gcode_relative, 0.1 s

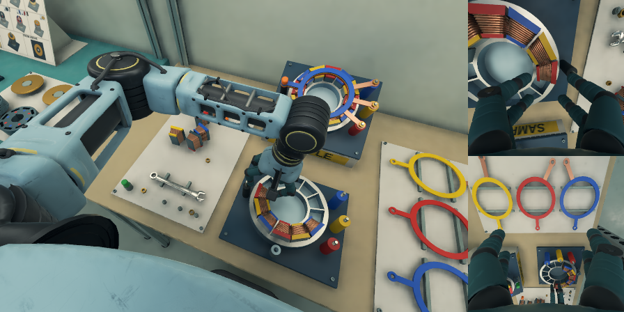R 413 -342 1131, 0 0 -100, -100 0 0, 112, tips 19 -66 131, 19 66 131, -19 66 131, -19 -66 131. L 370 36 972, 1 14 -99, 0 99 14, 49, tips 18 37 131, 19 -28 131, -19 -27 131, -19 27 131. Base. Camera 118 21 1443, 51 21 -83, 38 -93 0

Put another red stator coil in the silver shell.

T2 G91 G1 X0.0 Y0.0 Z0.0 A0.0 B0.0 C0.0 S55.0
T2 M100 (thumb) 0.2 -3.1 0.0
